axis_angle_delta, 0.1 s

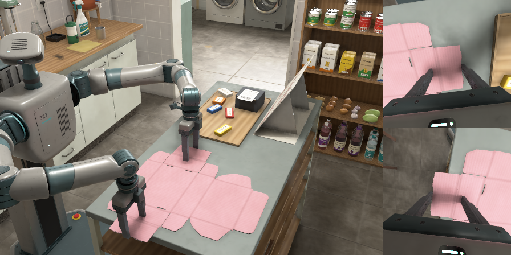R 626 -237 13, 0 4 -100, 1 100 4, 92. L 629 219 14, 0 -3 -100, 0 100 -3, 92. Base. Camera 1211 -1043 992, -35 77 -52, 91 41 -1

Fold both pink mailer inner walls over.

right position: -0.1 0.5 0.5; rotation: 0.98 0.01 0.21 0.8; gripper: 9.0
left position: -0.1 -0.5 0.5; rotation: -0.99 -0.06 -0.09 1.3; gripper: 9.0
base: 0.0 0.0 0.0
